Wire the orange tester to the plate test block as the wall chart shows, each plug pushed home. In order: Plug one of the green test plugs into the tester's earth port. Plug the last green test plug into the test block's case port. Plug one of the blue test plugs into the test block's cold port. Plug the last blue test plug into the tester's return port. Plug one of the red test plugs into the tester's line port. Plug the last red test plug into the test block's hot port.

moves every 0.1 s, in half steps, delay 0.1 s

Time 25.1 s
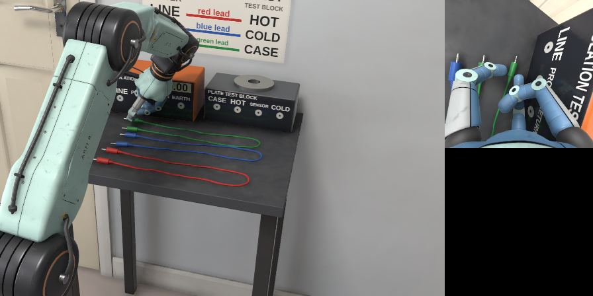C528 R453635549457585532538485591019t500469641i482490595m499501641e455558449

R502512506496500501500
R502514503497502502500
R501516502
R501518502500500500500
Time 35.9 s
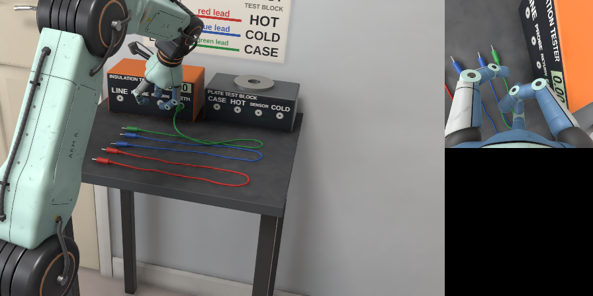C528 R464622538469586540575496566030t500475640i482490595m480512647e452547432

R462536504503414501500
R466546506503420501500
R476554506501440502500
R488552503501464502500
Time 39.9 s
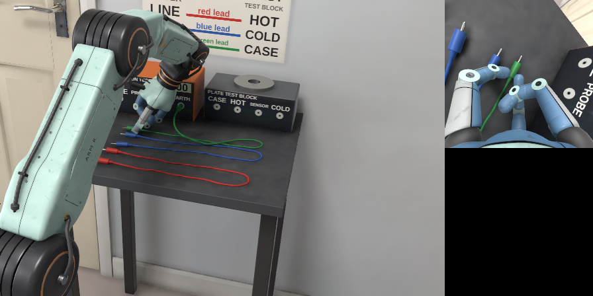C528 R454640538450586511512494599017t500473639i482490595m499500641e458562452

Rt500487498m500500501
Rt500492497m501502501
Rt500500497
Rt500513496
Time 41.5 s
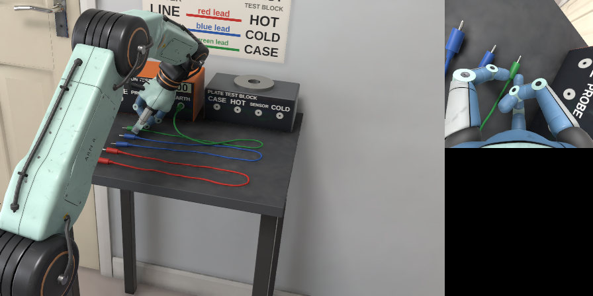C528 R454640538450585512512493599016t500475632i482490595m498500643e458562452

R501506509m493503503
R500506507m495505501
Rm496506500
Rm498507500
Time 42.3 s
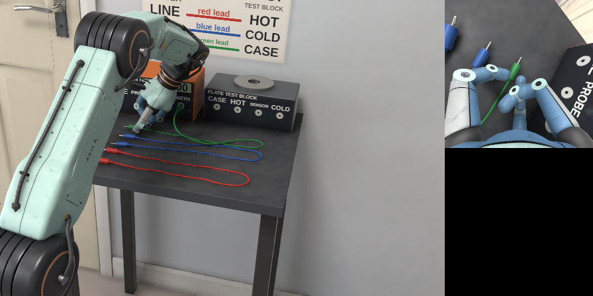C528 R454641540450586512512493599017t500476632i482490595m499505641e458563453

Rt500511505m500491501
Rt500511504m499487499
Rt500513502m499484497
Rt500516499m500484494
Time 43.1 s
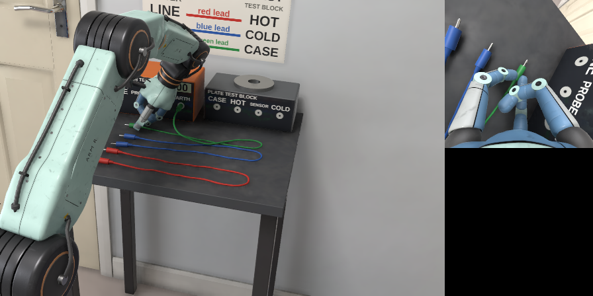C528 R454640539449585512512493599011t500489641i482490595m498509644e458563453

hold
hold
R502494503500502500500
R506478501500506500500
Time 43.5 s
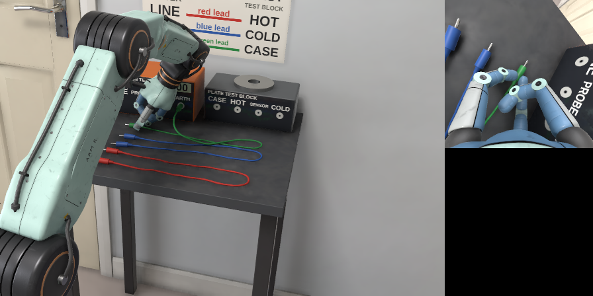C528 R454640540449585512512493599011t500489641i482490595m498509644e458563453

R513460494500518500500t500499498m502487496
R523448487499532498500t500496498m504482493
R537450483497544499500t500493499m508480490
R545456480498552501500t500497498m508480488
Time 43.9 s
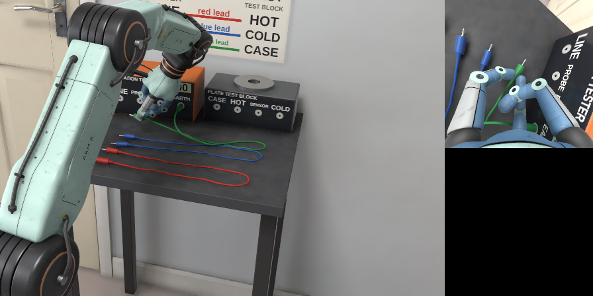C528 R458631538453586520529494595012t500483641i482490595m498504643e458558448

R551464479498556501500t500506496m508481487
R551472479497558499500t500508497m500499499
R550480481496558501500t500509499m497506504
R487506506500484500500t500507500m496507505
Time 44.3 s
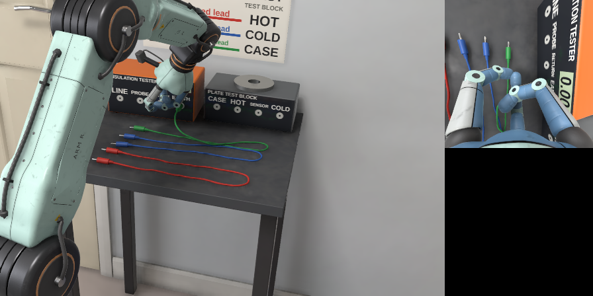C528 R470624534464586537567496574015t500482640i482490595m503494637e456550436

Rm496505504
Rt500503500
Rt500502500
hold
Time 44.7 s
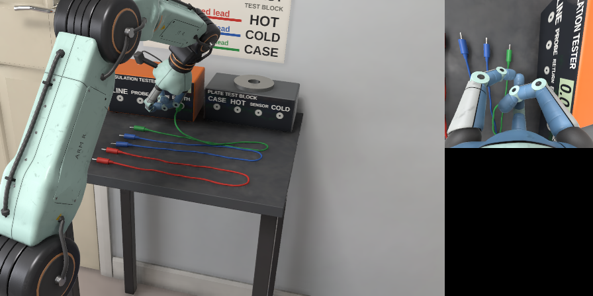C528 R467625535460586532557496582008t500486641i482490595m501500640e456551438

R497502502500498500500
R486500504502488499500
R475506509503476501500
R467528512503460501500
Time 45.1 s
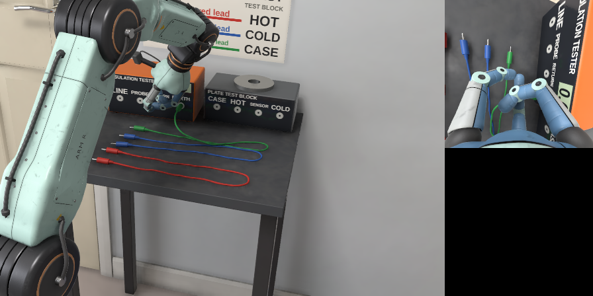C528 R464625536459586531552495585007t500486641i482490595m501500640e456551438

R467546512503452501500
R478548510503462501500
R486540504502476499500
R496522501
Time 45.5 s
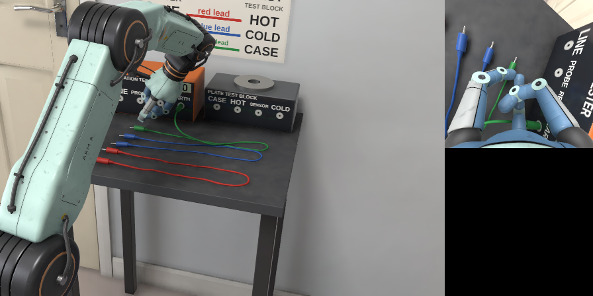C528 R458634538451585519525493597007t500486641i482490595m501500640e458558447

R500506500500498500500
hold
hold
Rt500487500m486507506
Rm488506504
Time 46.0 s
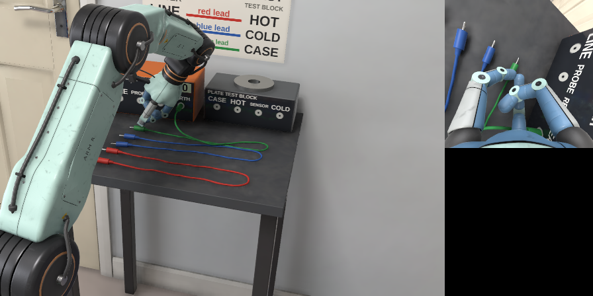C528 R458636538451585518523493597007t500486641i482490595m501500640e458559448

Rm488506504
Rt500497499m488507502
hold
hold
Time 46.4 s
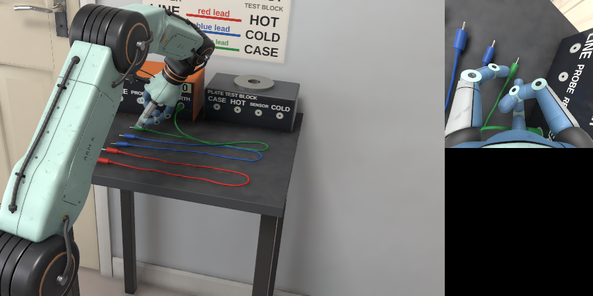C528 R458636538451585518523493597025t500474641i482490595m487507645e458559448

Rm497502501
hold
hold
Rt500495500m511494498
hold
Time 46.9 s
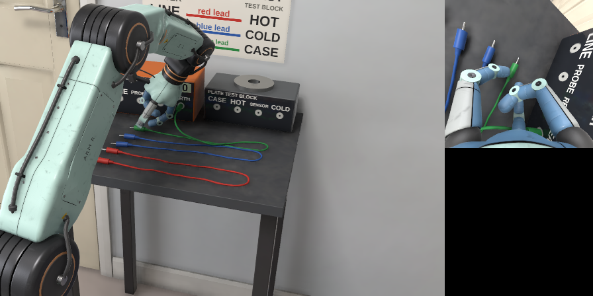C528 R458636538451585518523493597030t500475641i482490595m480511647e458559448

Rm512493497
Rm512493496
hold
hold
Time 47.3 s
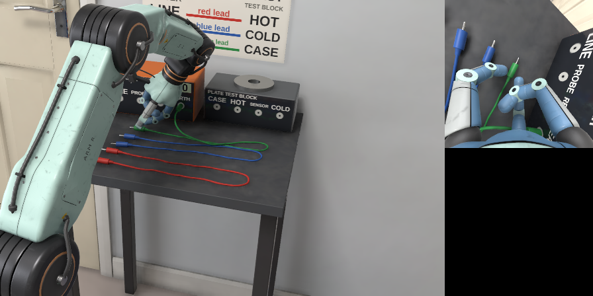C528 R458636538451585518523493597021t500470641i482490595m496502643e458559448

hold
hold
hold
R500510500500502500500
R498518501
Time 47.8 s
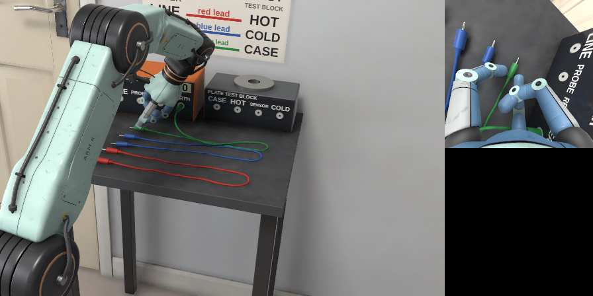C528 R458636538451585518523493597019t500470641i482490595m499501642e458559448

R498520501500502500500
R501518502
R500514500
R500510500
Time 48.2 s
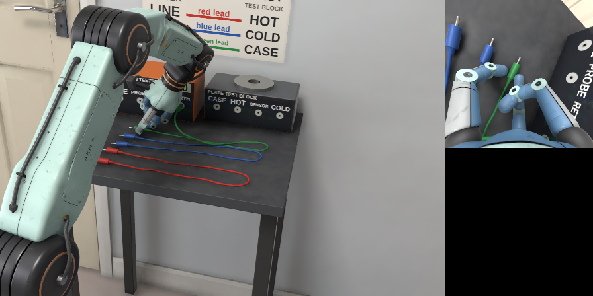C528 R458640538451585518524493597019t500470641i482490595m499501642e459560449

Rt500501498
R501506502t500501497
Rt500499497
Rt500498497
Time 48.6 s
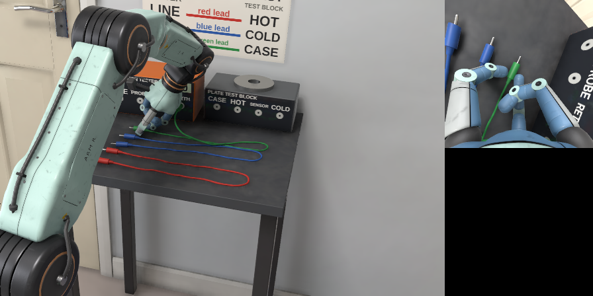C528 R458641538451585518524493597017t500471638i482490595m500500641e459560449

Rt500509498
Rt500515501m497501501
Rt500513503m496501502
Rt500513503m495500503
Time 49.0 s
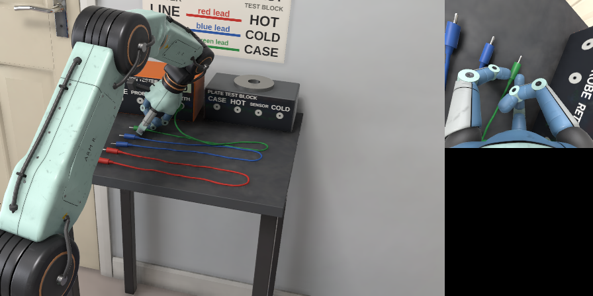C528 R458641538451585518524493597014t500479637i482490595m500502641e459560449

Rt500514500m495496502
Rt500517497m495492501
Rt500521492m496486498
Rt500522487m500484495
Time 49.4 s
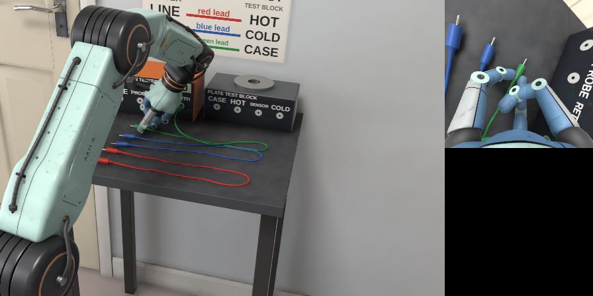C528 R458640538451585518524493597012t500487641i482490595m498508644e459560449

Rt500519489m504481492
Rt500514491m509479488
R499508503
hold
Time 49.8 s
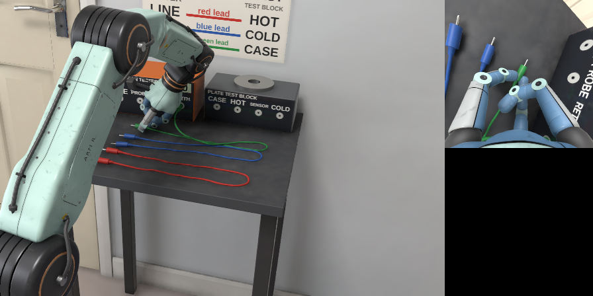C528 R458640538451585519524493597012t500490640i482490595m499511644e459560449

hold
R501490502500502500500
R503470501500508500500
R512450492498520501500
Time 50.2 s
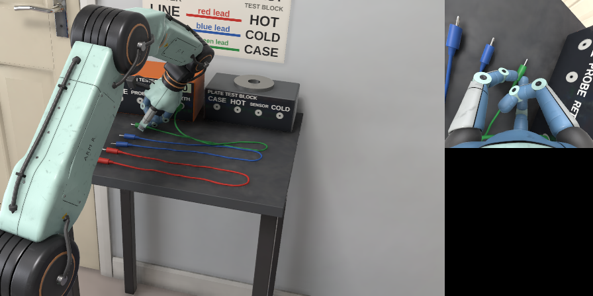C528 R458639538452585519526493596012t500490640i482490595m499511644e459559449

R521438484497534499500
R533436478497548499500
R545440473498558501500
R552450470498564501500
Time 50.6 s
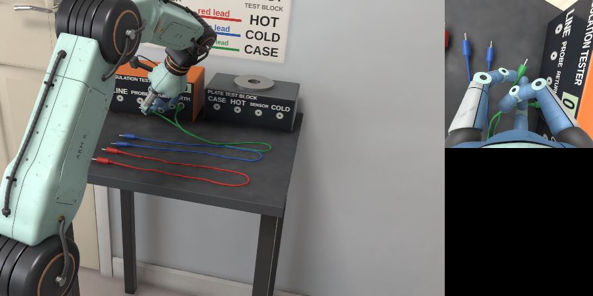C528 R464626535459586531553494585012t500490640i482490595m499511644e456552440

R555460471496564501500
R559474473496564501500
R565486474497566502500
R566496480498566501500
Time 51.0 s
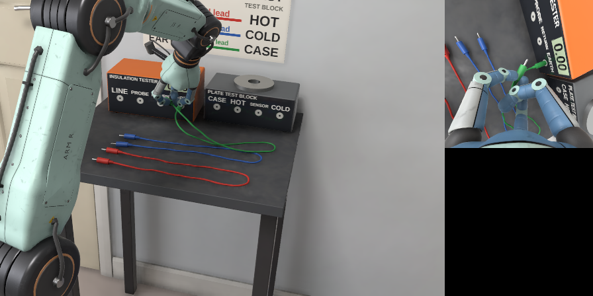C528 R478618529477586545587497550012t500490640i482490595m499511644e452545427

R569508488498564501500
R565524505497564502500
R562536521498562501500
R552544543498550501500
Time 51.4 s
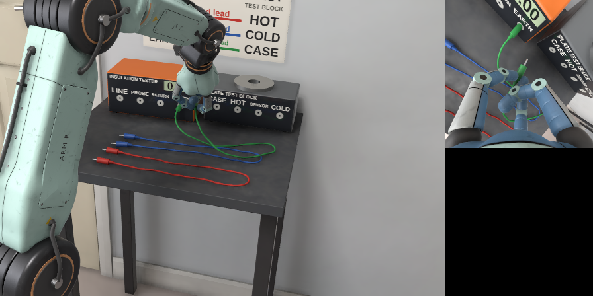C528 R493621528499587550600500502012t500490640i482490595m499510644e451543424

R537542557500536500500
R526532557499522498500
R516516547
R508506531
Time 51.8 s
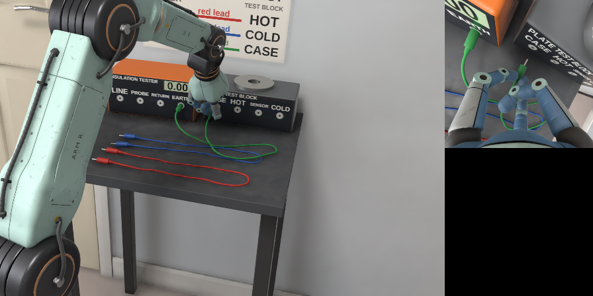C528 R501629539510587548598500479012t500490640i482490595m499510644e456549434

R504502517
hold
hold
hold
R501502504503498501500
